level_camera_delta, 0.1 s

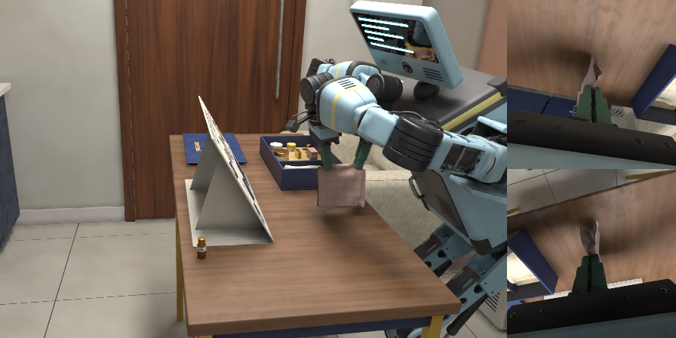R 298 449 1260, -21 98 -4, 18 0 -98, 3. L 213 449 1243, 21 98 3, -18 0 98, 4. Base. Camera 589, 1 35 94, 100 -4 0

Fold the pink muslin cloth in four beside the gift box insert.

R492480503500500500497 L491479503500500500502 B500500500
